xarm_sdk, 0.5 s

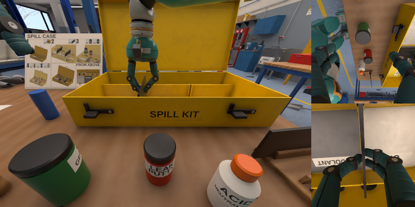R 528 43 935, -1 5 -100, 0 100 5, 0, tips 0 -8 145, 12 8 146, -12 7 146. L 289 179 1068, -2 -26 -97, 100 -9 0, 104, tips 0 62 145, 12 -60 146, -12 -60 146. Base. Head 0 30. Camera 198 0 1066, 87 0 -50, 0 -100 0
right.set_servo_cartesian([527.7, 42.6, 934.6, 177.4, -0.4, 180.0])
right.set_gripper_position(0)
right.move_thumb(0.0, -8.1, 144.7)
right.move_index(11.5, 7.5, 146.1)
right.move_middle(-11.5, 7.5, 146.1)
left.set_servo_cartesian([288.9, 179.4, 1068.2, -179.9, 15.0, 85.1])
left.set_gripper_position(704)
left.move_thumb(0.0, 61.5, 145.5)
left.move_index(11.5, -60.0, 146.4)
left.move_middle(-11.5, -60.0, 146.4)
base.move(0.0, 0.0, 0.0)
head.move(0.0, 29.9)

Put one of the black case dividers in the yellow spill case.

right.set_servo_cartesian([528.5, 41.3, 918.4, 177.5, -0.3, 180.0])
right.set_gripper_position(2)
right.move_thumb(0.0, 18.0, 128.7)
right.move_index(11.5, -14.5, 134.1)
right.move_middle(-11.5, -15.4, 133.2)
left.set_servo_cartesian([289.2, 179.3, 1068.2, -179.9, 15.0, 85.1])
left.set_gripper_position(707)
left.move_thumb(0.0, 61.7, 145.4)
left.move_index(11.5, -60.4, 146.4)
left.move_middle(-11.5, -60.4, 146.4)
base.move(0.1, 0.0, 0.0)
